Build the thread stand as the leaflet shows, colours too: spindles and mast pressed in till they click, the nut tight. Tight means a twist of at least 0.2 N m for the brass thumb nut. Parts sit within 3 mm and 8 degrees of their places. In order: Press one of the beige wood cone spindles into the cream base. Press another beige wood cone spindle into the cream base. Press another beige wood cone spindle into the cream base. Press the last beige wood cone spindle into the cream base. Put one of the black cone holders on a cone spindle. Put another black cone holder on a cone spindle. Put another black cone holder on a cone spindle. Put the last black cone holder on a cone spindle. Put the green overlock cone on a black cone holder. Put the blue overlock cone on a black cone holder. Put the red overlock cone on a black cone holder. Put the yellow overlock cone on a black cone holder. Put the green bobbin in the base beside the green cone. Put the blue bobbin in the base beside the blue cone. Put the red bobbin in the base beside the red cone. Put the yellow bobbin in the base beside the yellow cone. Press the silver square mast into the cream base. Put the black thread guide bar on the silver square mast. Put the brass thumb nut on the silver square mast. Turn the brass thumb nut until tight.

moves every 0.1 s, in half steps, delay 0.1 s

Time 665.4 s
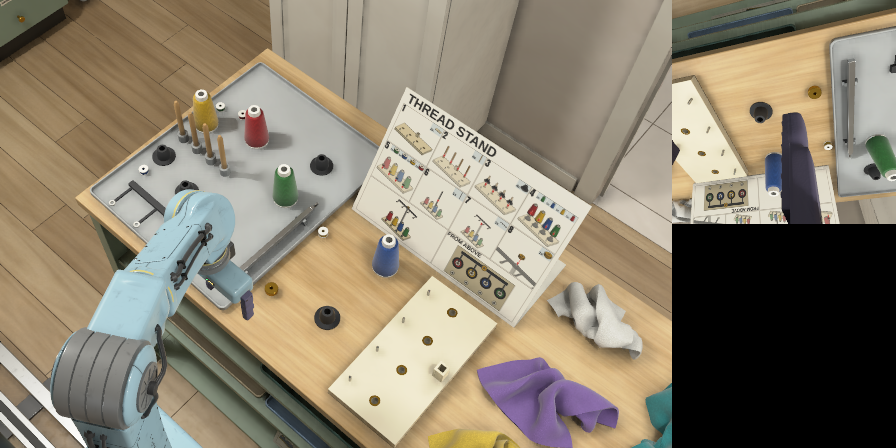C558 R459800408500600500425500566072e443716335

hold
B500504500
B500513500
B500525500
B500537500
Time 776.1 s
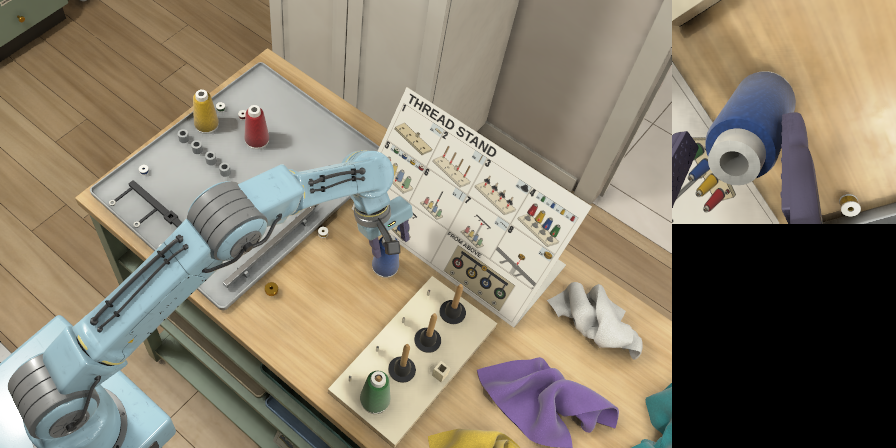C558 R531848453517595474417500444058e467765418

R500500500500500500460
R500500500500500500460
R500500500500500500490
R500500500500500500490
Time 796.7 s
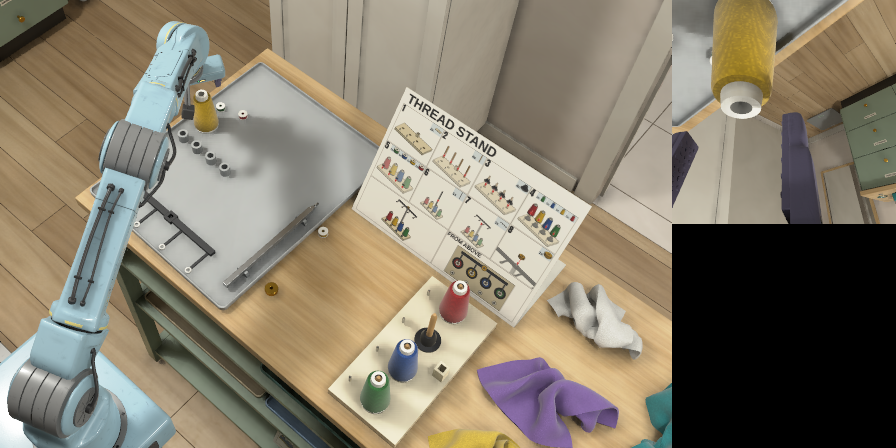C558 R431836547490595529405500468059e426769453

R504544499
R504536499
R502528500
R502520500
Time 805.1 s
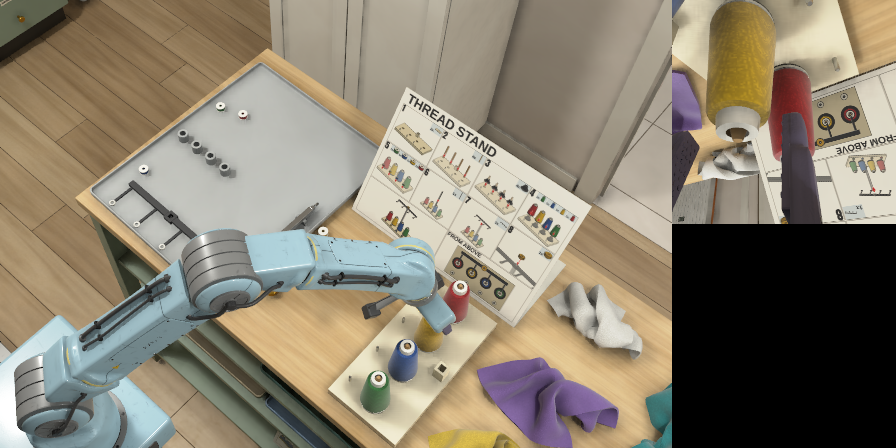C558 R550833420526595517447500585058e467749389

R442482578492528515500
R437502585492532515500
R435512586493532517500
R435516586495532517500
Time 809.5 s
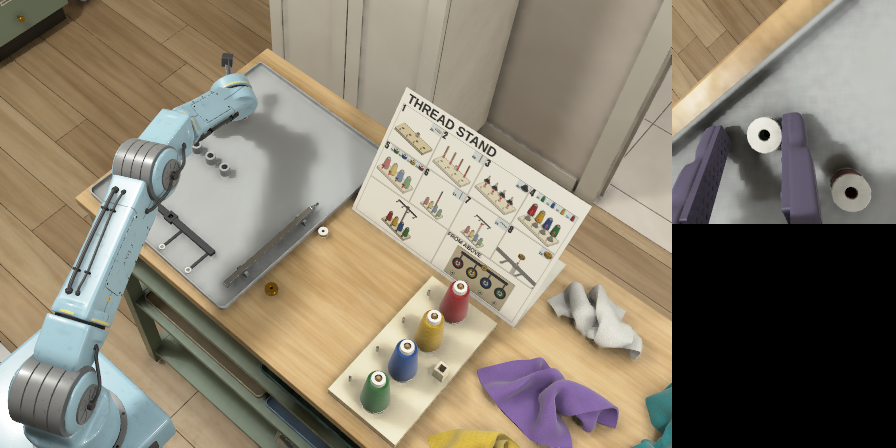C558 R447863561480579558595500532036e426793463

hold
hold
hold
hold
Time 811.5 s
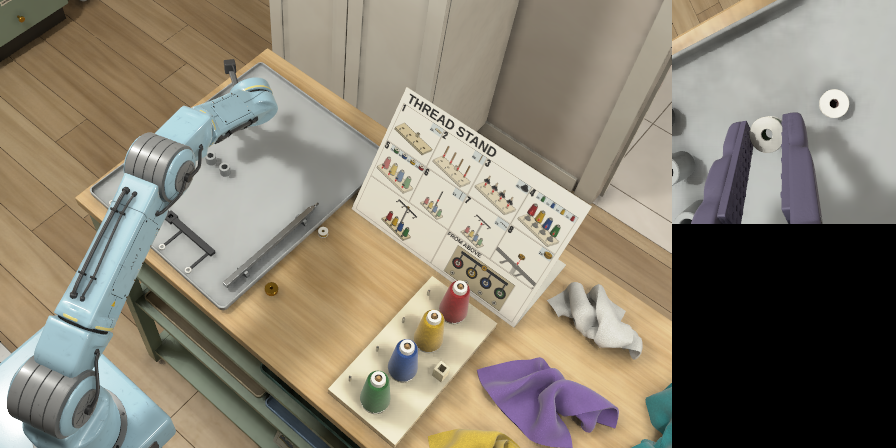C558 R452854546465579551582499558020e434780455

R525500429498462500500
R523498429498462502500
R525498429500462502500
R525498429500462500500
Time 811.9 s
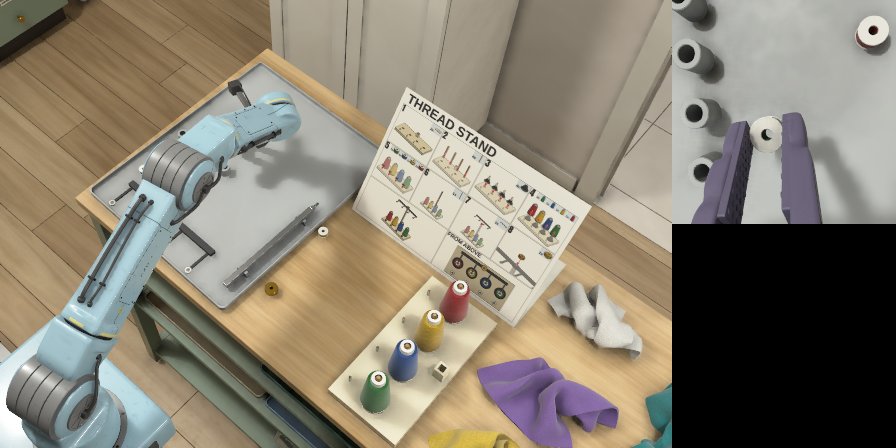C558 R457854530452579538562500578020e443777449

R525498427498462500500
R525498427498462500500
R527498427500462500500
R527498427500462500500
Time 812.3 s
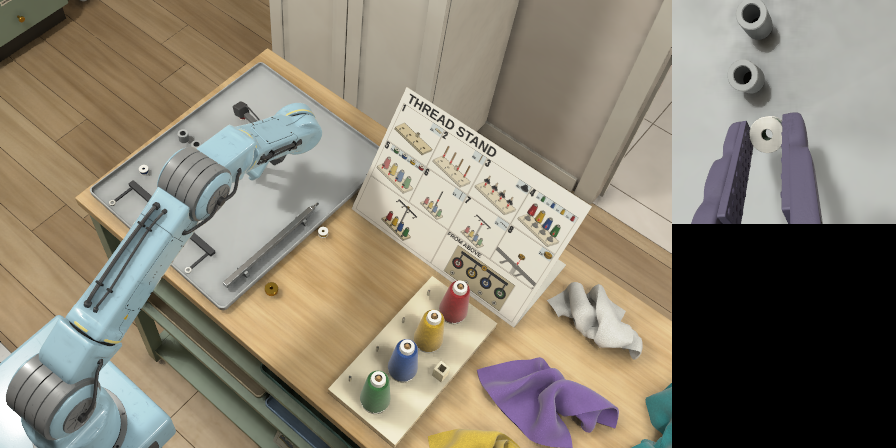C558 R462854514443579524538500593020e451775443

R527500427498462500500
R525500429498464500500
R525500429498462500500
R525498429498462500500
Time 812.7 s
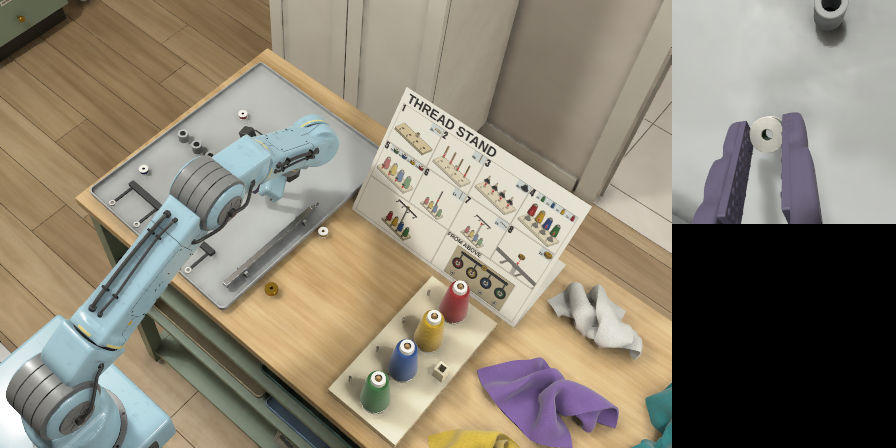C558 R468853499439579507510500599020e456774438

R527498431500464500500
R527498427500462500500
R527498427498462500500
R527498429498462500500
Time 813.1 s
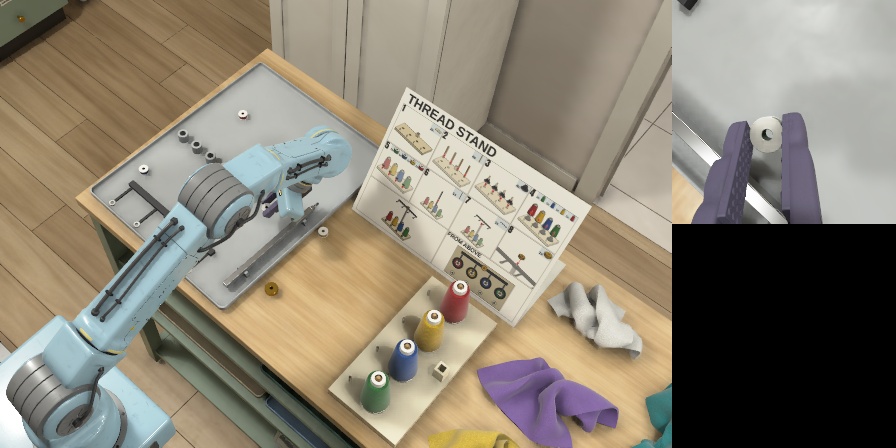C558 R474853483439579490482499598020e460773433

R529496428500462500500
R529498428500464500500
R529498428498464500500
R529498428498462498500
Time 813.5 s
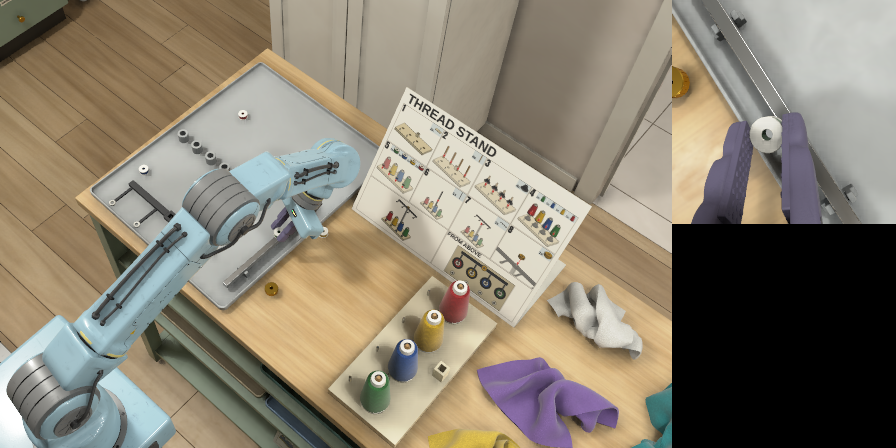C558 R480852467444579473456499590020e463770428

R527498431500462498500
R527498431500464500500
R531498428498464500500
R531496430498462500500
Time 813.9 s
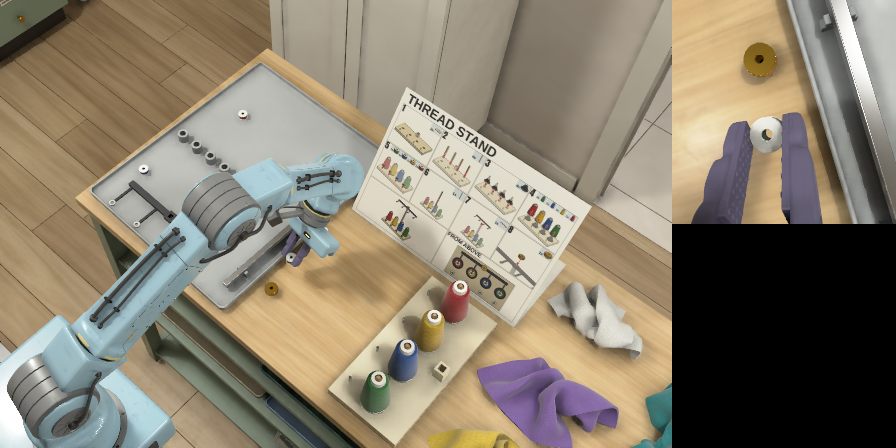C558 R487852452454579459432499574020e464766424

R529496430500462500500
R531498430500462498500
R532498432500464498500e501476469
R530498432500464500500
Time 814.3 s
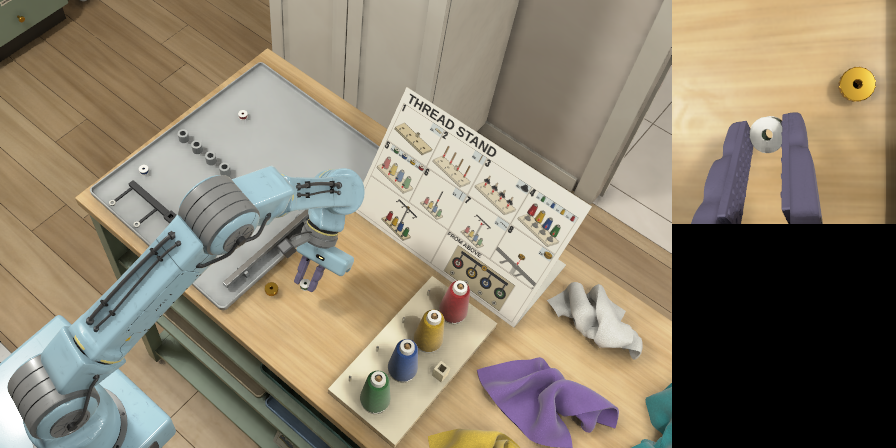C558 R493851436468579447414500551020e464761419

R529498430500464500500
R530498432500464500500
R532498434500462500500
R532500434500464498500
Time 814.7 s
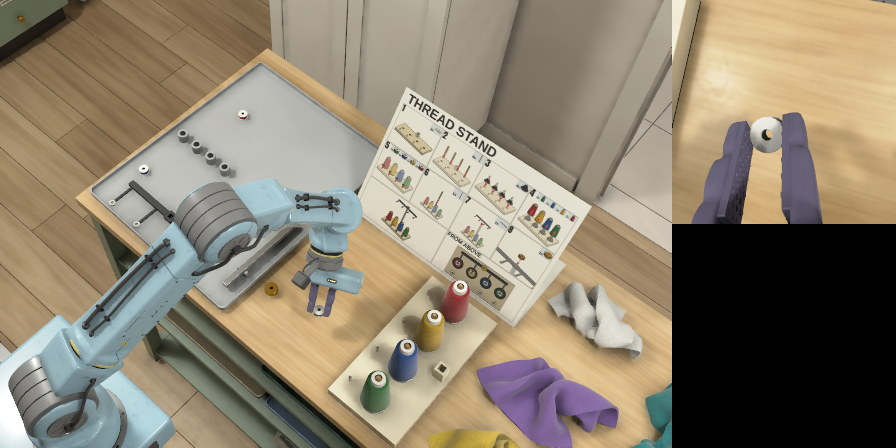C558 R500851421484579441403499525020e464756412

R530498436500464498500
R530498434500464500500
R532496434500464500500
R530498434500464500500
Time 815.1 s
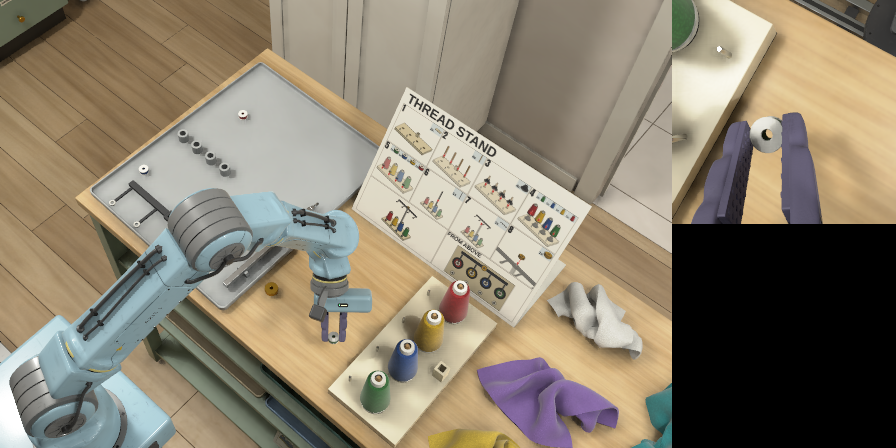C558 R507851406501579438400499498020e463751405

R530498436500464500500
R526500445500468498500
R521504456500474498500
R512512472500486500500
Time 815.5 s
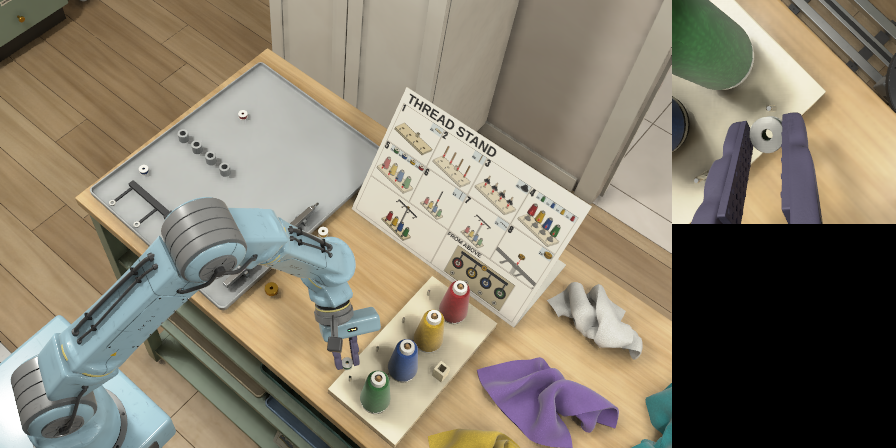C558 R513851393517578440404500472020e461747399

R504520489500494500500e513508490
R502516498500498500500e511508494
hold
hold
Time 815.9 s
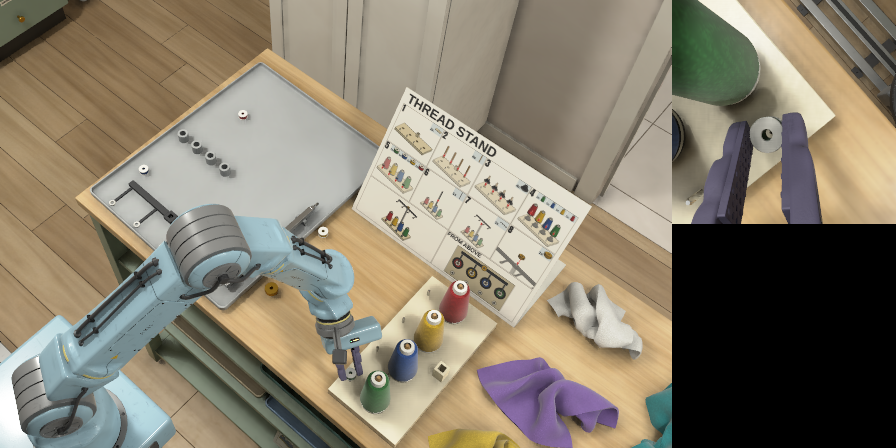C558 R515854391520579441405500468020e463747396

hold
R500504500
R500508500
R500510500
R500510500
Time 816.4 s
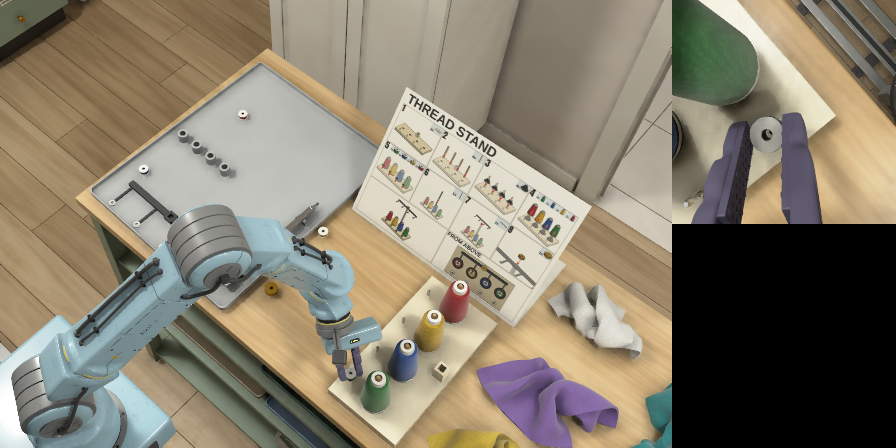C558 R515854391520579441405500468020e464748397

R500508500
R500506500
hold
hold
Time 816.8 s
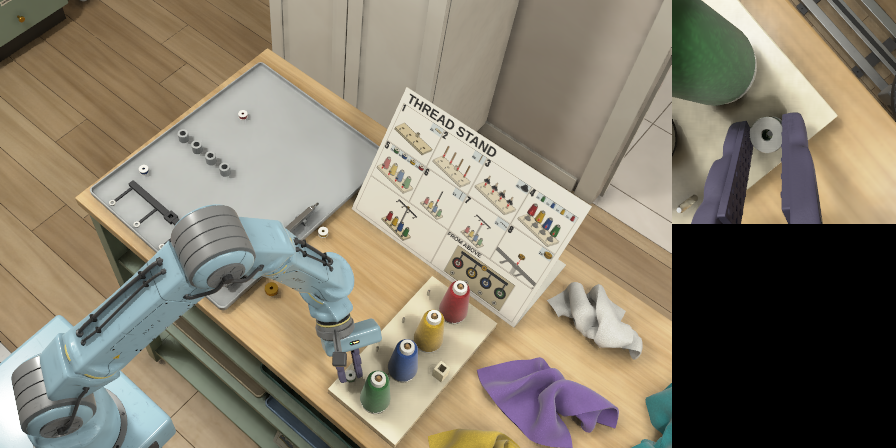C558 R515856391520579441405500468020e464749397

hold
R500510500
R500518500
R500518500
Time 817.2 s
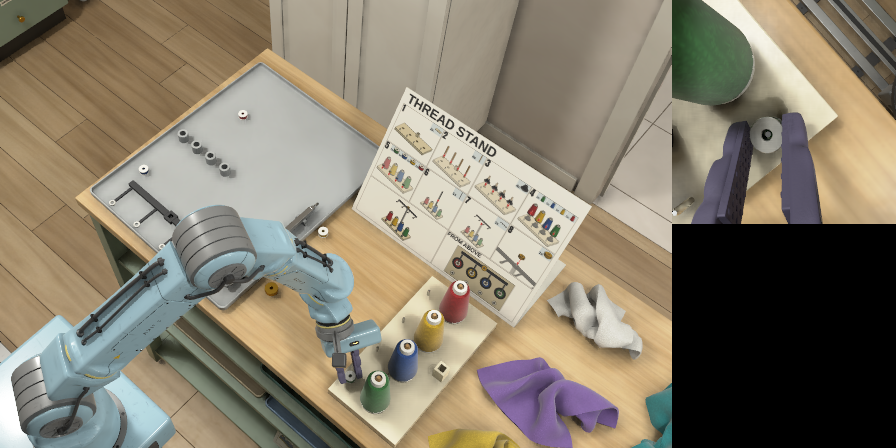C558 R515858391520579441405500468020e465749397

R500510500
R500506500
hold
R500502500
hold
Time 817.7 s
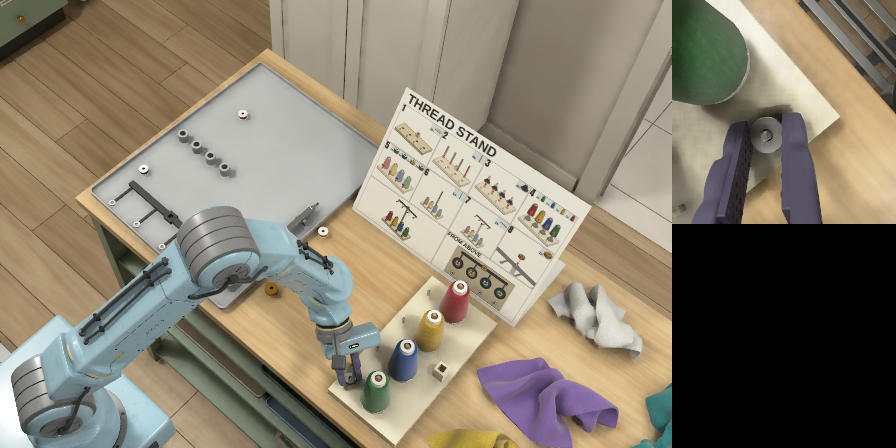C558 R515860391520579441405500468020e466751398

R500502500500500500516
hold
hold
hold
R500496500
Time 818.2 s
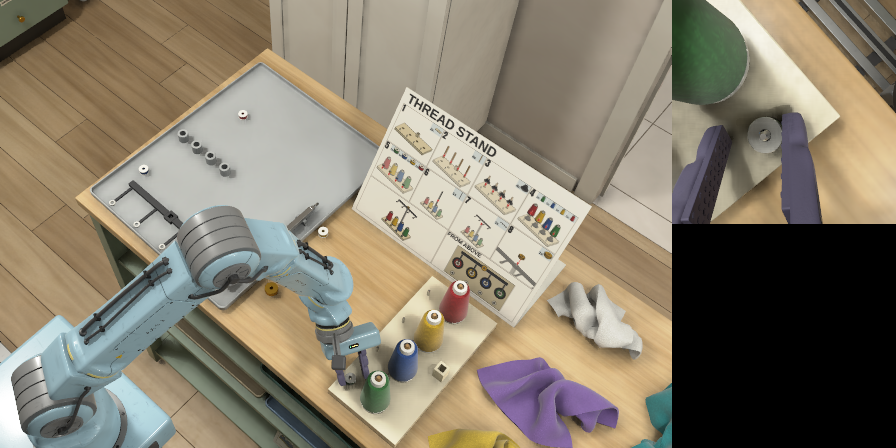C558 R514860391520578441405500468036e466751398

R498474498
R492448501
R480432515
R467432536
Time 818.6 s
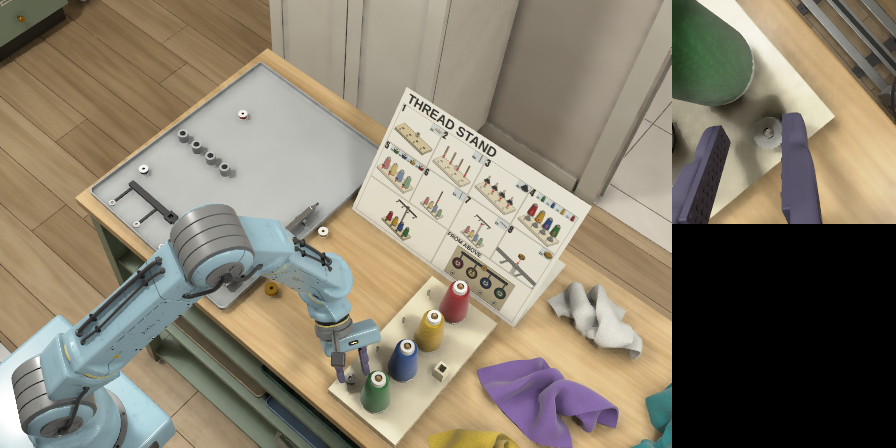C558 R514854391520578441405500468036e463747397

R450456555
R434480569
R428496579
R428502579
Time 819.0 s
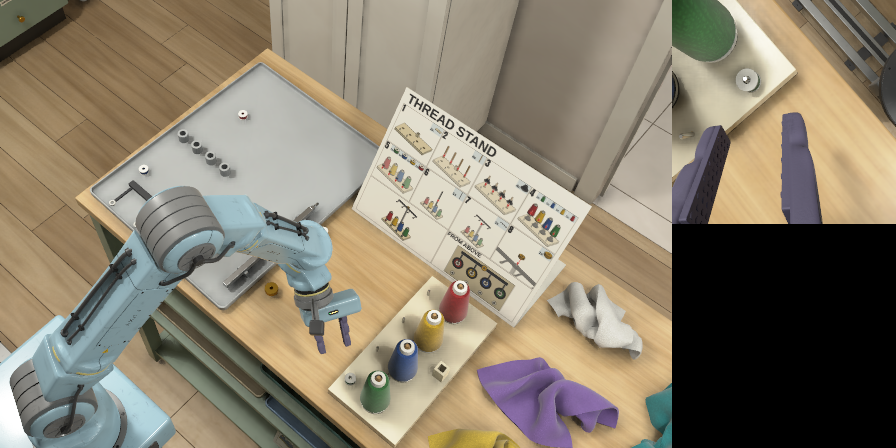C558 R503844402520579442405500468036e453740400

R428506581e480502538
R429506576e481506535
R429506576e480508540
R430508578
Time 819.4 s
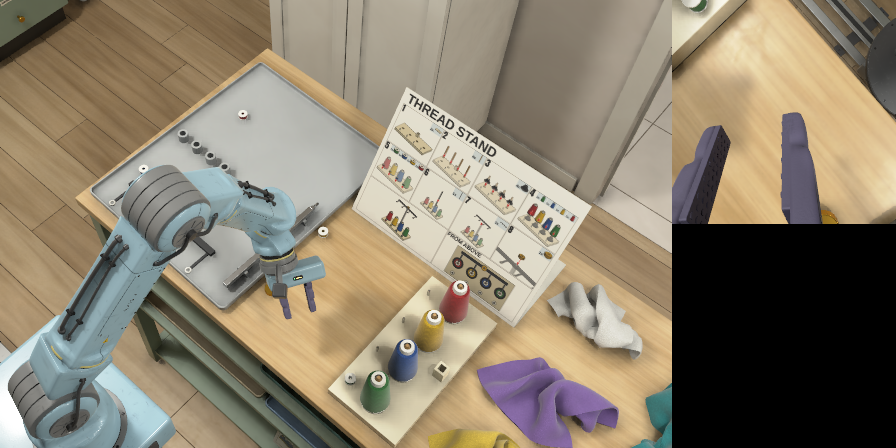C558 R487845419520578441405500468036e447740408

R430508578
R432506578
R432506578
R430506580
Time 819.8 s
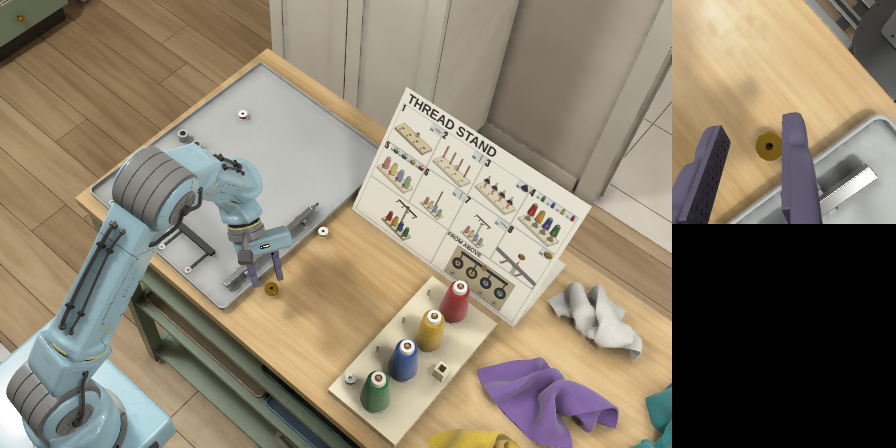C558 R471846436520578441405500468036e442743418

R430506578
R428506579
R430506578
R429506576e477528546
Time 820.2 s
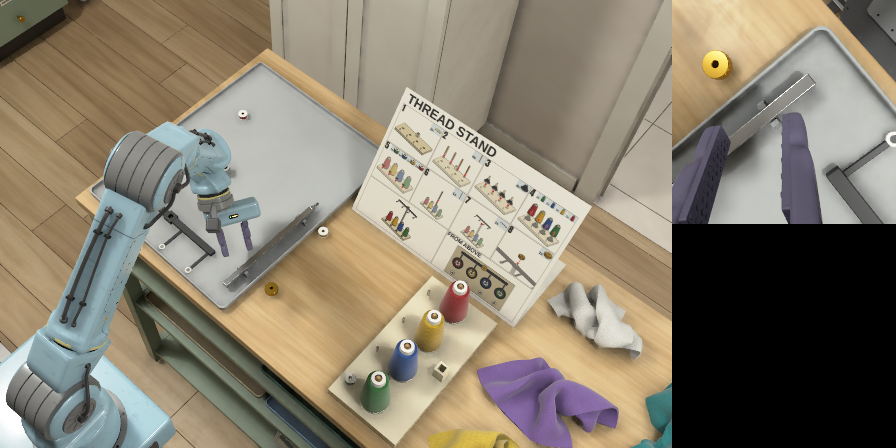C558 R456847454520578441405500468036e436747429

R430506578
R430508578
R428508579
R428506579
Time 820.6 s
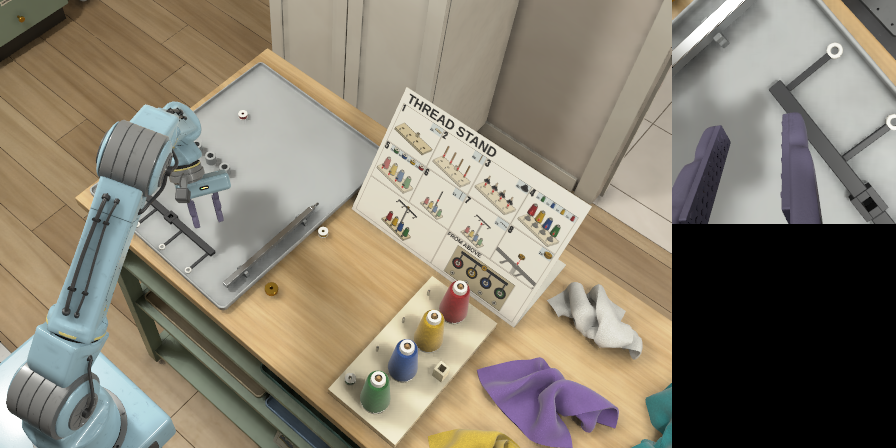C558 R440849471520578441405500468036e430754440

R429506576
R431506574
R429506576
R429506576
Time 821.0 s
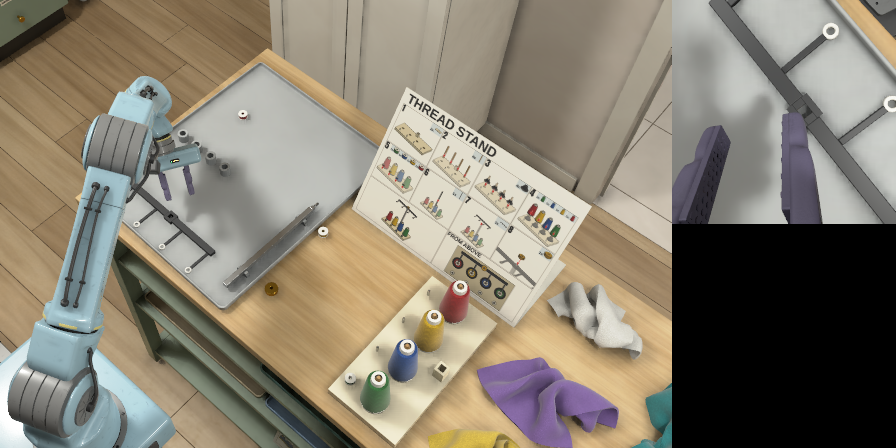C558 R424850488520578441405500468036e420763451

R429508576
R433508574
R442512564
R453516550
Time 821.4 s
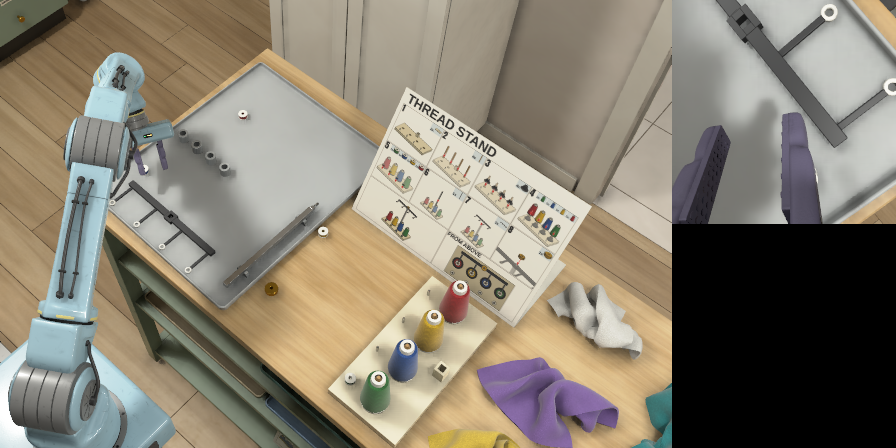C558 R408851505520578441405500468036e407777461

R476522528
R493524509
hold
R500504500
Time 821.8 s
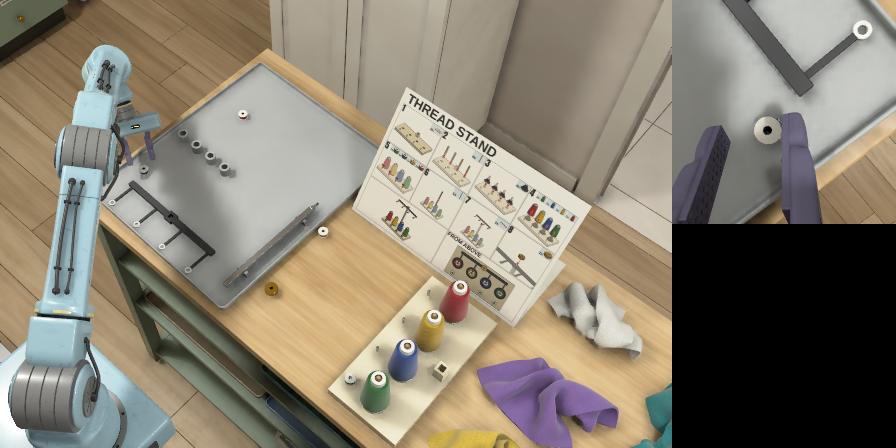C558 R402856512520578441405500468036e400787466

hold
hold
R504520499e511512502
R508536501
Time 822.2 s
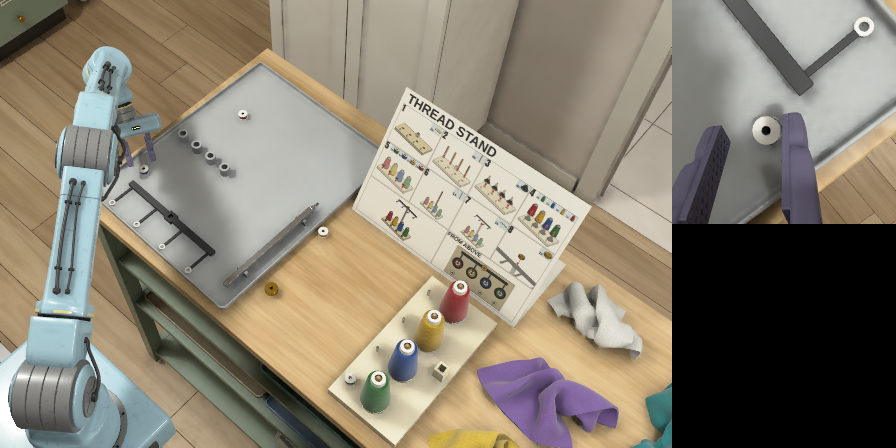C558 R402856512520579441405500468036e400788466

R508536501
R504522501
R502514500
hold
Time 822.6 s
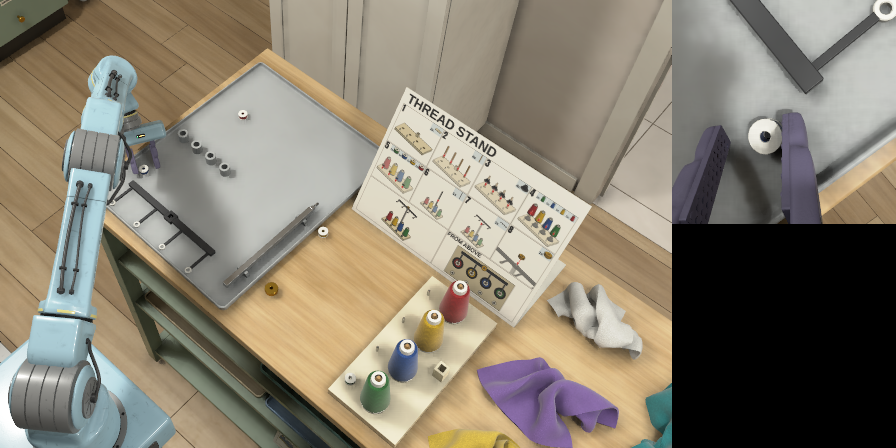C558 R403863512520578441405500468036e402792467

hold
hold
R500500500502500500464
hold
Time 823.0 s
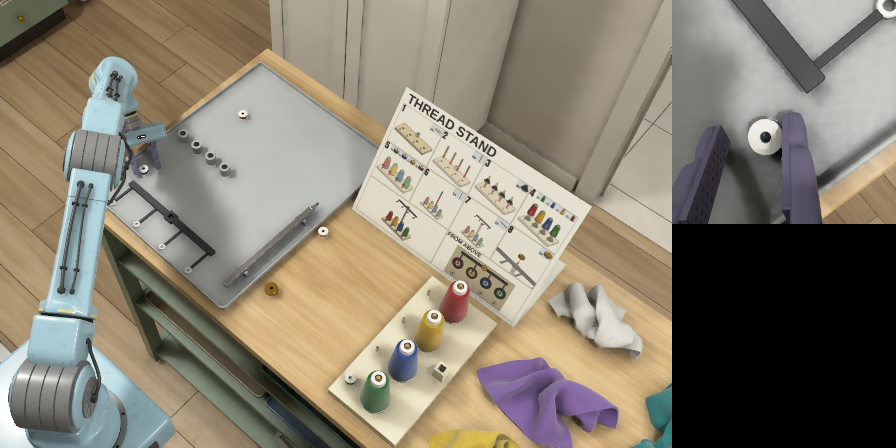C558 R404864512520579441405500468036e402792467

hold
hold
hold
hold
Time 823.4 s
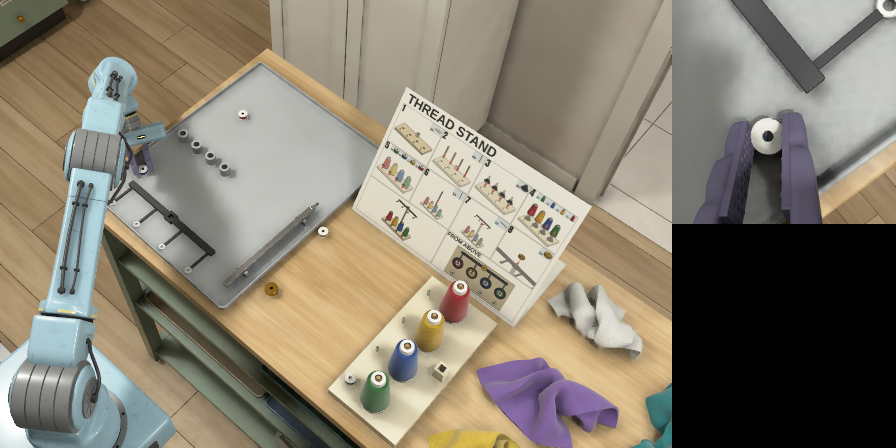C558 R404864512520579442405500468019e403792467

R500496502
R500482500
R500468500
R500468500
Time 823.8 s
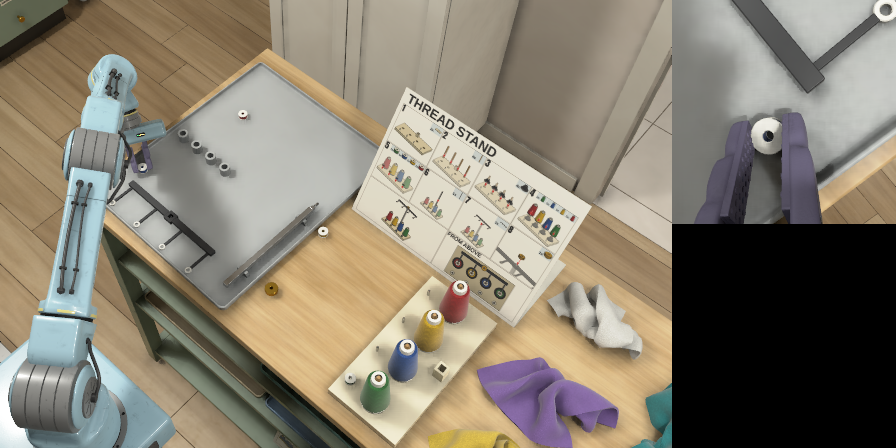C558 R404861512520579442405500468019e402791467

R500476500
R500486500498500500500
hold
hold
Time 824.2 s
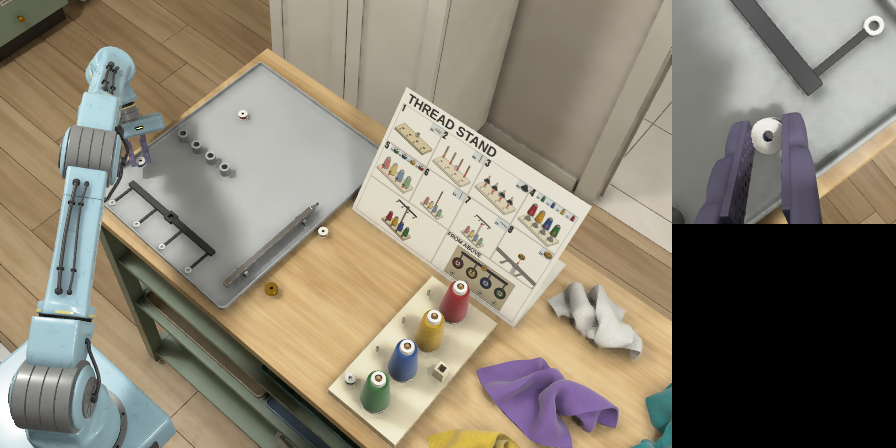C558 R404856512520579442405500468019e402788466

hold
R518494485
R537486466
R560484448
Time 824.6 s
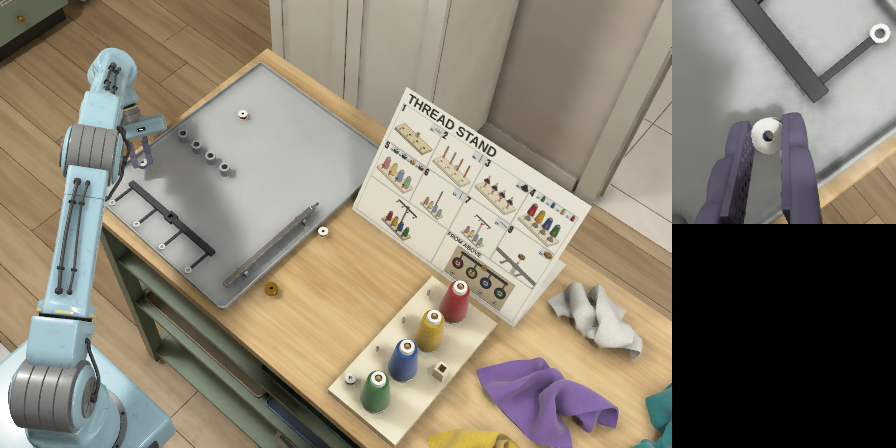C558 R406856510520578441405500468019e403786465

R575490435
R580494432e568442459
R580492430e568448457
R582492430
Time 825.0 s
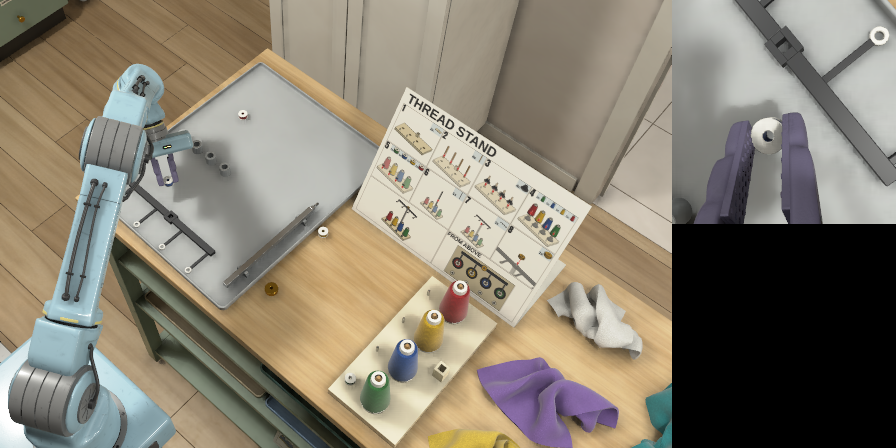C558 R422854496520579441405500468019e416773458

R580490430
R580490430
R580492430
R580492430
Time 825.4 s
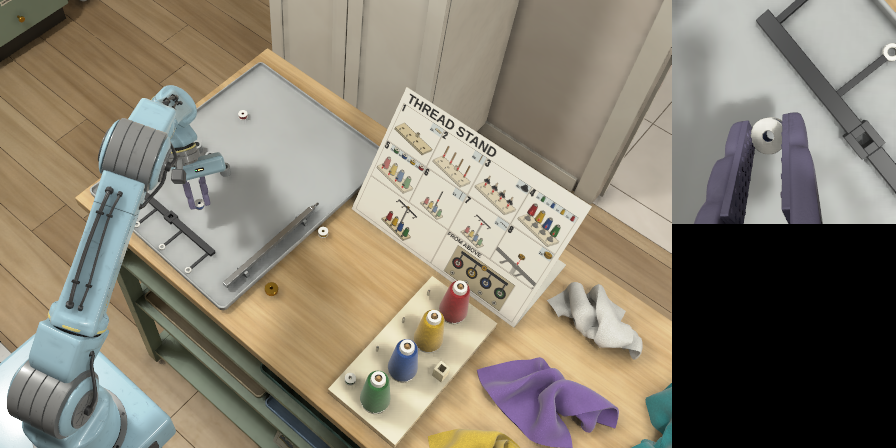C558 R441852480520579442405500468019e428762447

R580490430
R580490430
R582492430e541476451
R582492432e541480451
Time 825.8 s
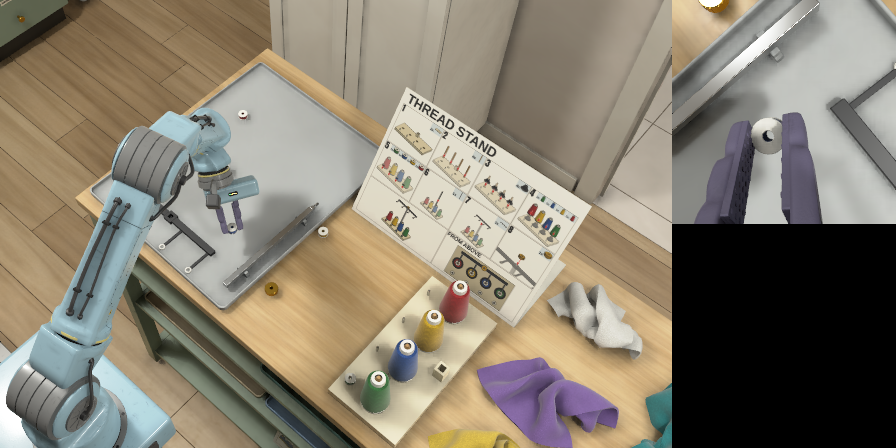C558 R458850465520579442405500468019e437755437

R582492432
R580492432
R578492431
R580492430
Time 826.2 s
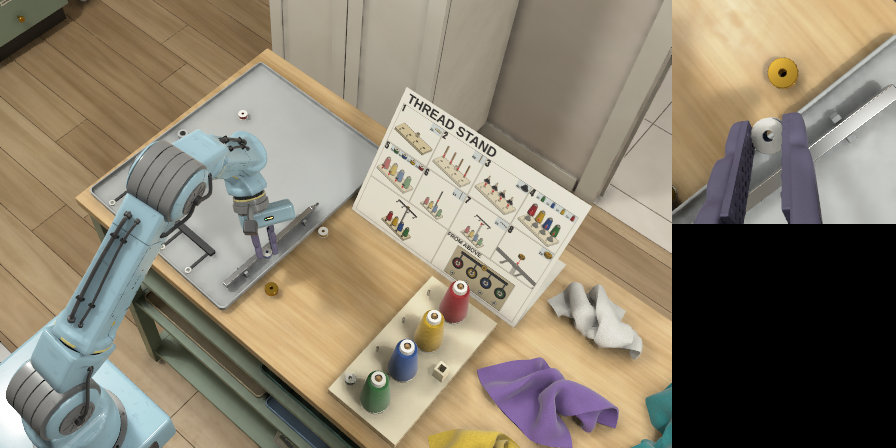C558 R477848450520579441405500468019e445751427

R580492432
R582492432
R582492430
R580492428e533498456
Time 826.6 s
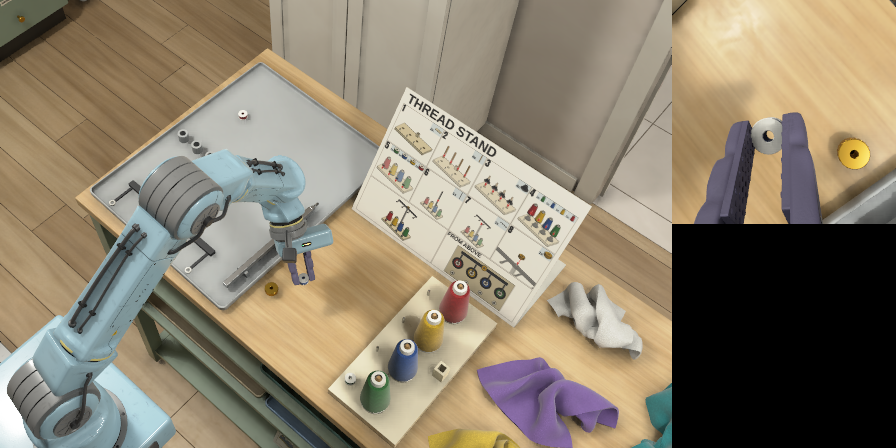C558 R495846434519579441405500468019e451749418

R580492428e533500456
R580494430e530504461
R580496430e530508463
R580498430e533512464
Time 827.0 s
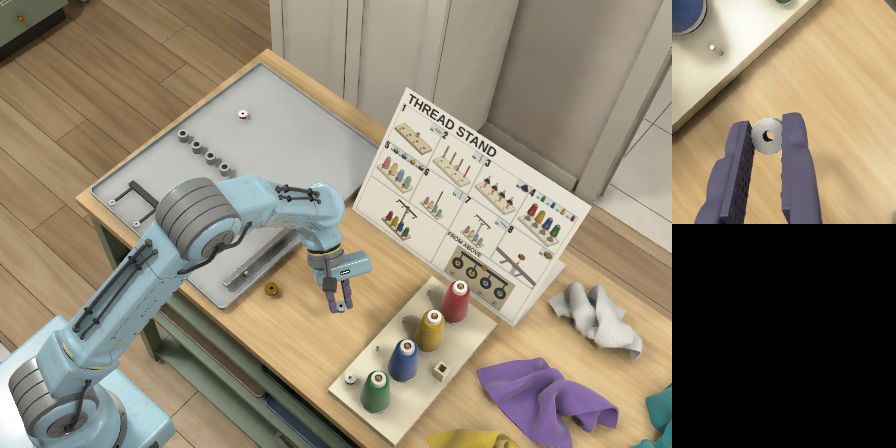C558 R513845419519579441405500468019e458749409

R575502435e533516468
R555522453
R534542472
R516544489
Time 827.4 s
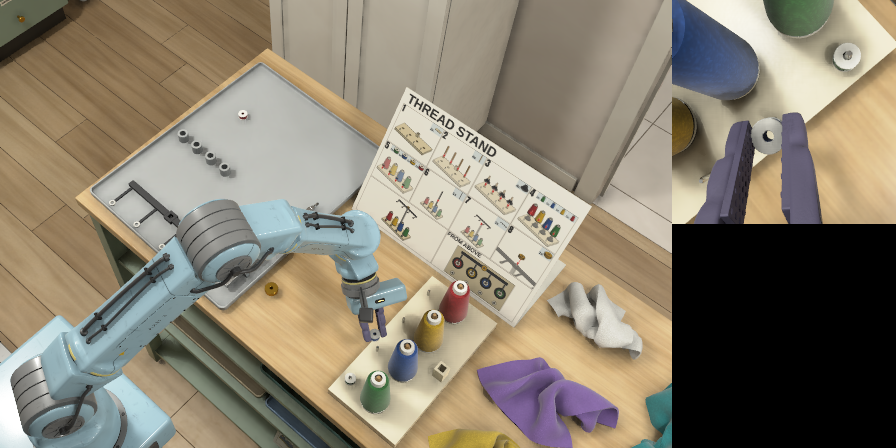C558 R527848406519579441405500468019e466752402

R504532497
R498514500
hold
hold
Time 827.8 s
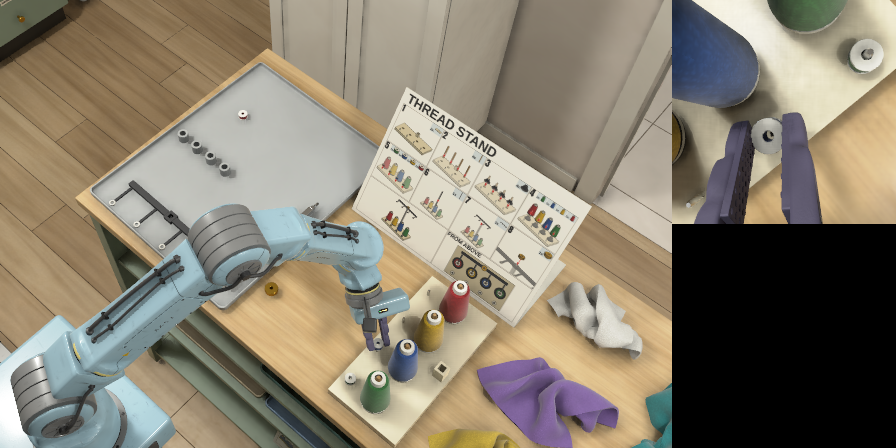C558 R528854405520579441405500468019e469757403

hold
R500504500
R500508500498500500500
R500510500
R500510502
